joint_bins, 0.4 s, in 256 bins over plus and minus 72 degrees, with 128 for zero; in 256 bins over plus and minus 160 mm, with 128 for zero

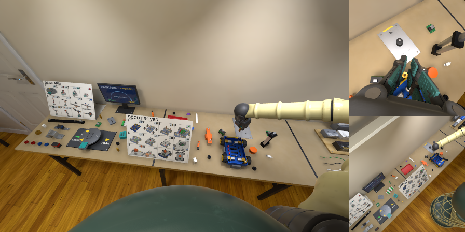R joints 105 71 42 111 53 70 -56, 625 -585 921, 16 -45 -88, -94 -33 0, 13. Torso joints 821. Base. Camera 128 -19 1669, 66 -12 -74, -18 -98 0

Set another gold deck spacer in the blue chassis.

125 122 128 139 120 126 127 0 128 128 128 128
